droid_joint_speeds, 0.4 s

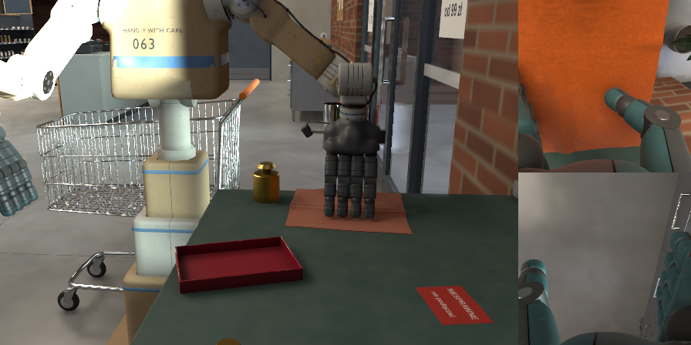R joints 52 14 56 15 -106 -83, 662 -241 77, 0 0 -100, 0 100 0, 156, tips 0 -96 181, 43 93 184, 14 93 184, -14 93 184, -43 93 184. L joints 11 51 89 51 -104 -2, 422 528 26, -9 0 -100, -99 8 9, 101, tips 0 14 180, 43 -113 174, 14 -113 174, -14 -113 174, -43 -113 174. Torso joints 578. Camera 1566 424 401, -96 -9 -28, -9 100 -1

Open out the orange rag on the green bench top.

[0.00, 0.00, -0.01, 0.00, 0.00, 0.00, 0.00, 0.000, 0.000, 0.000, 0.000, 0.000, 0.000, 0.000, 0.000, 0.000, 0.000, 0.000, 0.000, 0.000, 0.000, 0.000, -0.07, 0.08, 0.01, 0.10, 0.04, 0.15, 0.35, 0.000, 0.000, 0.000, 0.000, 0.000, 0.000, 0.000, 0.000, 0.000, 0.000, 0.000, 0.000, 0.000, 0.000, 0.000, 0.000]
